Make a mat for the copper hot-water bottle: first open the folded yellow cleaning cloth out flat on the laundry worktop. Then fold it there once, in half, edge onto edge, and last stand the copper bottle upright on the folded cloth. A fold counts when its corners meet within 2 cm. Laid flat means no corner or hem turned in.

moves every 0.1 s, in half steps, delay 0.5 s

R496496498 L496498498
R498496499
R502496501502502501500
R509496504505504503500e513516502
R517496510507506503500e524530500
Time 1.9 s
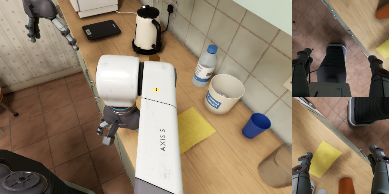C551 R489616310500600500405500531126t500425646i512574647m488574647e493558215 L428589380500600500595500469126t500575645i512426647m488426647e336548369

R524496514509508504500e531542504
R531498519513510506500e535548506
R536498526514510507500e540558508
R540500532514512507500e545564517
R542506538514514509500e550572526 L496498498
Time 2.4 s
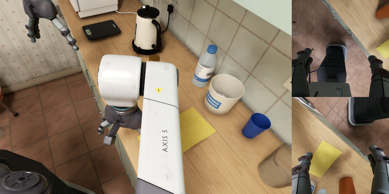C551 R490615311499600502406498533126t500425646i512574647m488574647e495561215 L428589380500600500595500469126t500575645i512426647m488426647e336548369

R544508548513514511500e552574536
R541510557513512511500e553576547
R537514566511512510500e552574563
R531514575510510507500e549570574
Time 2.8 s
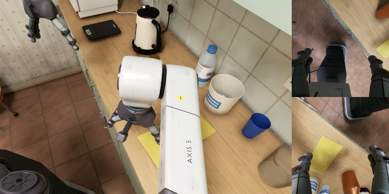C551 R497615316494599511408490539126t500425646i512574647m488574647e503573216 L428589380500600500595500469126t500575645i512426647m488426647e336548369

R525516583506510505500e546562589
R515512589503508504500e540550597
R508508595502508501500e532536604
R502504598500506496500e526524608 Le504502500
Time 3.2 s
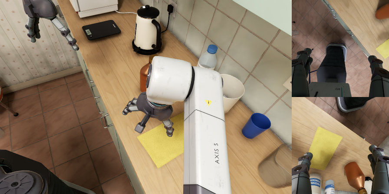C551 R507618327488597521414479546126t500425646i512574647m488574647e513588225 L428589380500600500595500469126t500575645i512426647m488426647e336548369

R495496598499506493500e518508611
R488486599497506488500e511494612
R485482592498506486500e503486606
R484478585497506483500e495476598
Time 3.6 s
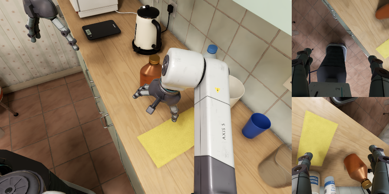C551 R512621345485596525418474551126t500425646i512574647m488574647e521599245 L428589380500600500595500469126t500575645i512426647m488426647e336548369

R483474578498508481500e490468591
R482468569498508481500e485462582
R484468557500506482500e483462567
R486466549500506482500e482462556
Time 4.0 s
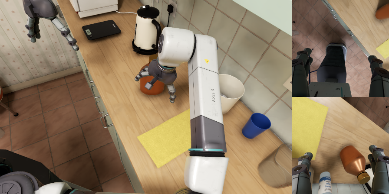C551 R512621365491597524419479555126t500425646i512574647m488574647e524598267 L428589380500600500595500469126t500575645i512426647m488426647e336548368

R488468539501506483500
R491474529502506487500
R493478519500504491500
R495486511501502494500
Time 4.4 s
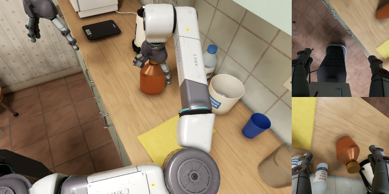C551 R509616381504598522420490559126t500425646i512574647m488574647e521591283 L428589380500600500595500469126t500575645i512426647m488426647e336548368

hold
hold
hold
R496496498
